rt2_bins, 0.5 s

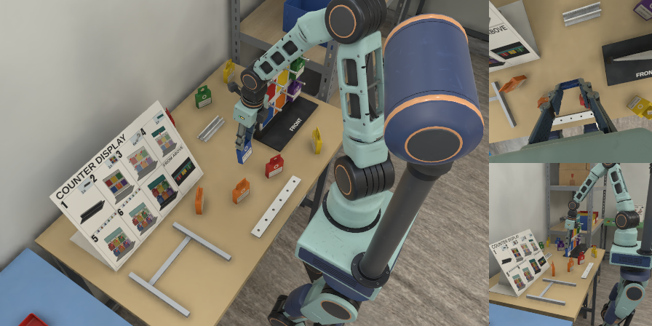R 423 -96 974, 13 0 -99, 1 -100 0, 39. Base. Camera -75 672 2018, 34 -52 -79, -84 -55 0

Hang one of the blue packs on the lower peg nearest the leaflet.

0 85 49 131 129 115 125 197 128 128 128
